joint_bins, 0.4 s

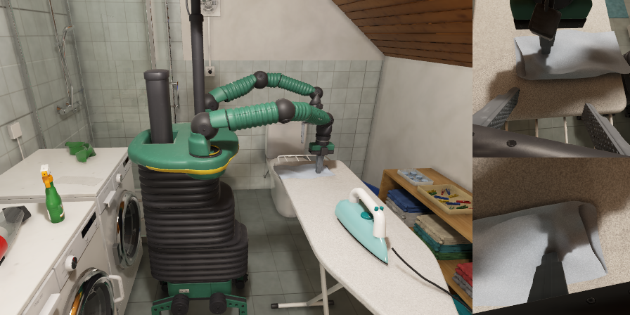R joints 1 76 53 55 -54 69 -51, 607 15 893, -1 3 -100, 100 6 -1, 0. L joints 26 65 43 55 -12 77 -102, 610 160 995, -11 -45 -88, -97 24 0, 94. Torso joints 690. Base. Camera 123 -1332 1524, 5 92 -38, 100 -5 0

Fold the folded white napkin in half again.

128 128 128 128 128 128 128 1 126 129 128 130 130 121 135 171 128 128 128 128
